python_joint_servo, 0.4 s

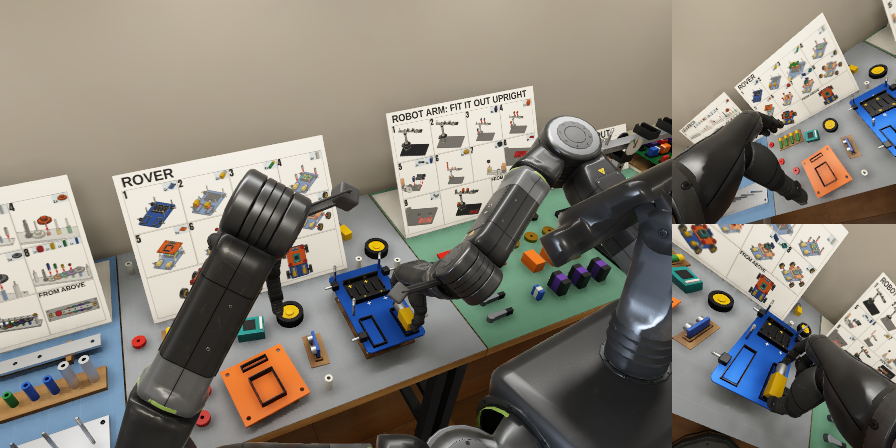R joints 120 6 -96 122 72 -95 124, 378 54 83, 3 4 -100, 99 -13 2, 37, tips 15 11 124, 15 80 125, 6 45 62, -10 42 56, -22 42 51. L joints 102 65 -37 119 87 -115 48, 397 312 278, 0 0 -100, -100 0 0, 96, tips 15 12 123, 21 -106 124, 4 -106 125, -13 -107 122, -28 -104 102. Torso joints 180. Base. Camera -50 439 758, 67 -37 -64, -48 -88 0
right.servo_j([2.091, 0.098, -1.672, 2.132, 1.254, -1.666, 2.170])
right.gripper.move(0.037)
right.move_thumb(0.015, 0.011, 0.124)
right.move_index(0.015, 0.080, 0.125)
right.move_middle(0.006, 0.045, 0.062)
right.move_ring(-0.010, 0.042, 0.056)
right.move_little(-0.022, 0.042, 0.051)
left.servo_j([1.778, 1.126, -0.640, 2.085, 1.527, -2.013, 0.833])
left.gripper.move(0.096)
left.move_thumb(0.015, 0.012, 0.123)
left.move_index(0.021, -0.106, 0.124)
left.move_middle(0.004, -0.106, 0.125)
left.move_ring(-0.013, -0.107, 0.122)
left.move_little(-0.028, -0.104, 0.102)
torso.move(0.180)
base.move(0.000, 0.000, 0.000)

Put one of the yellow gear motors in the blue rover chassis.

right.servo_j([2.077, 0.089, -1.690, 2.137, 1.234, -1.664, 2.188])
right.gripper.move(0.021)
right.move_thumb(0.016, 0.029, 0.122)
right.move_index(0.017, 0.061, 0.122)
right.move_ring(-0.011, 0.042, 0.057)
right.move_little(-0.021, 0.042, 0.051)
left.servo_j([1.777, 1.126, -0.640, 2.085, 1.526, -2.012, 0.832])
